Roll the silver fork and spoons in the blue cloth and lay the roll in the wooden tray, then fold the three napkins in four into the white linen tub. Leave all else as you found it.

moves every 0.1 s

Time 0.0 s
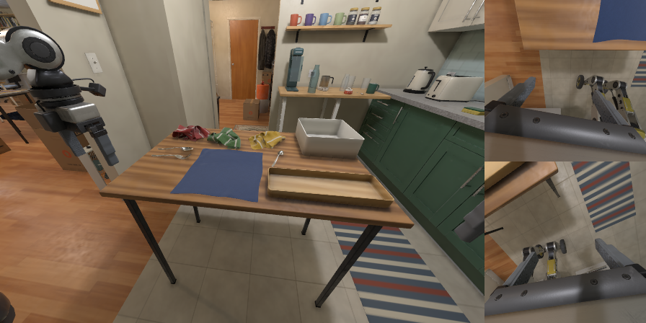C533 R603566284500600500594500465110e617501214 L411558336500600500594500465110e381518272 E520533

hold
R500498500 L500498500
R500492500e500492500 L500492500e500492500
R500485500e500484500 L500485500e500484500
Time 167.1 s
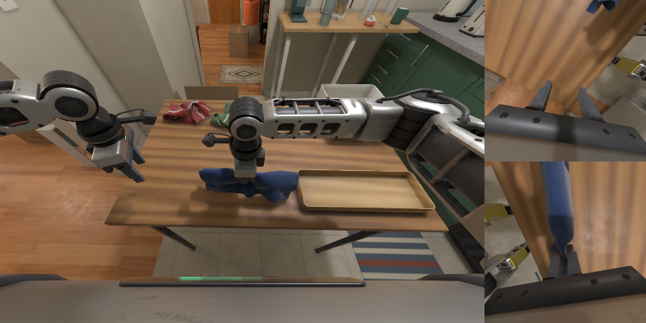C554 R502607308500600500502500600009e574551304 L433597308500600500532500405050e376533264 E500554

R502488504
R502489504
R503492504
R503494505
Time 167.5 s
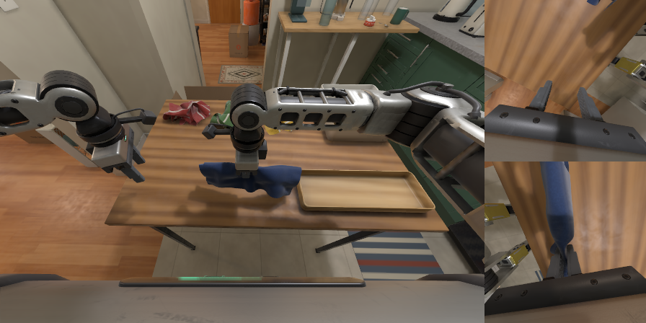C554 R503603310500600500502500600009e575549304 L433597308500600500532500405050e376533264 E500554

R504496505
R505497505499501500500
R508497505
R510497506
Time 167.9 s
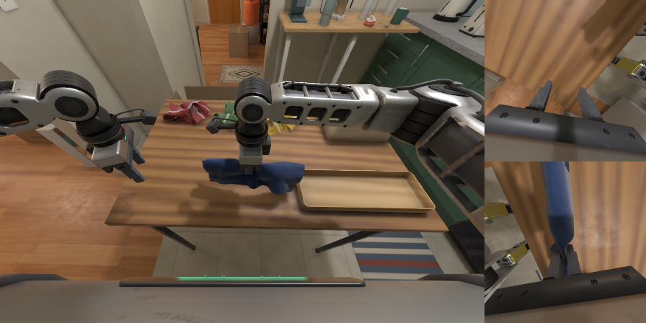C554 R506602312500600499502501600009e577548303 L433597308500600500532500405050e376533264 E500554

R513497506
R515497506
R517497506e515493496
R518498506
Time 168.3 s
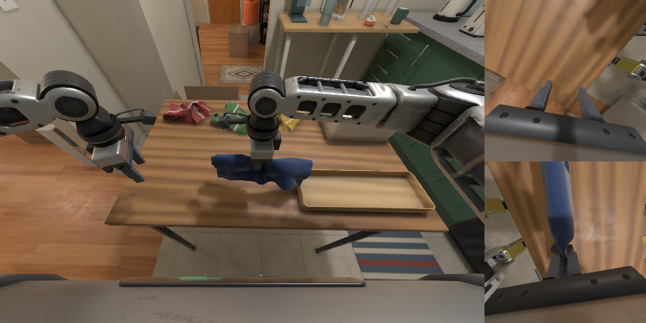C554 R512600315500600499502501600009e583546302 L433597308500600500532500405050e376533264 E500554

R520498507
R522498507
R524498507
R525498507
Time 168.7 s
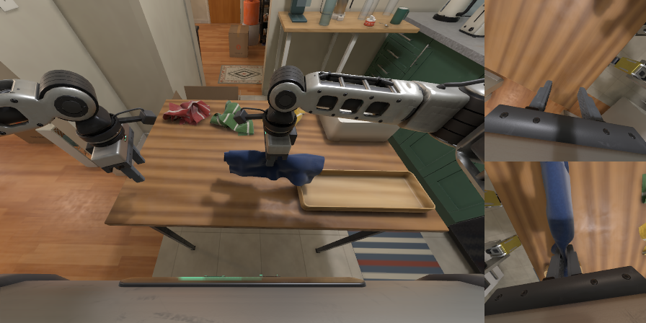C554 R521600318500600499502501600009e591545298 L433597308500600500532500405050e376533264 E500554

R525498507500500499500
R525498506
R526498506
R527498507
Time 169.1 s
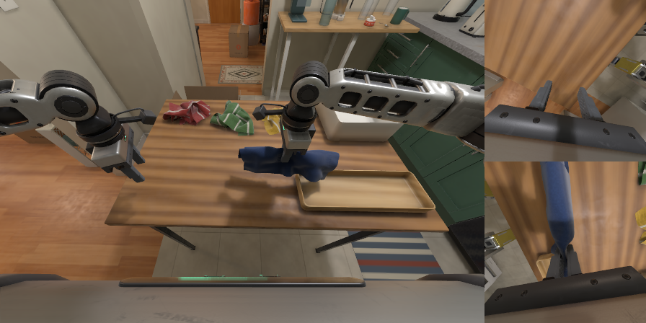C554 R532599320500600500502500600009e599544293 L433597308500600500532500405050e376533264 E500554

R527499506
R527499506
R526499506
R526499506
